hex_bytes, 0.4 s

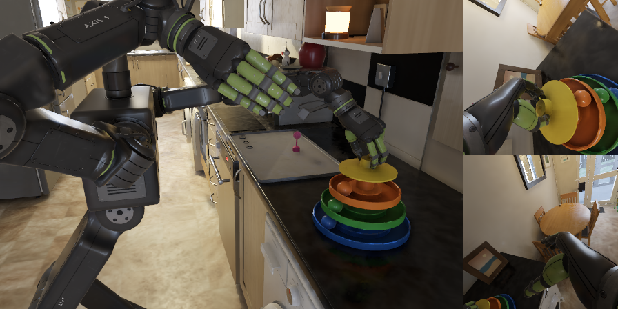R 62 97 526, 76 61 22, 28 0 -96, 96, tips 15 -12 123, 21 106 124, 4 106 125, -13 107 122, -28 104 102. L 344 339 804, 37 92 14, -43 4 90, 30, tips 15 -23 124, 24 -68 125, 6 -67 125, -10 -43 55, -22 -42 50. Base. Camera 528, 0 37 93, 100 1 0

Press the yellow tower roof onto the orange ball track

80080080080080080000080080080080080080080080080080080080080080080080580781D800800800D76800800800800800800800800800800800800800800800800800800
